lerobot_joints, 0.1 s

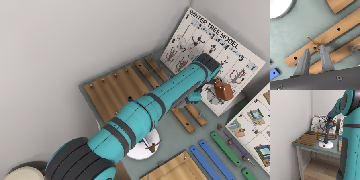R joints 43 10 97 9 84 37, 553 -420 74, -3 24 -97, 99 14 0, 23. Base. Camera 16 -215 925, 58 -1 -81, -2 -100 0
{"j1.pos": 43.5, "j2.pos": 10.0, "j3.pos": 96.9, "j4.pos": 8.8, "j5.pos": 84.0, "j6.pos": 36.8, "grip.pos": 21, "forward.pos": 0.0, "left.pos": 0.0, "turn_left.pos": 0.0}

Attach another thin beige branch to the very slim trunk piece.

{"j1.pos": 43.1, "j2.pos": 10.1, "j3.pos": 99.3, "j4.pos": 8.9, "j5.pos": 81.5, "j6.pos": 36.8, "grip.pos": 21, "forward.pos": 0.0, "left.pos": 0.0, "turn_left.pos": 0.0}
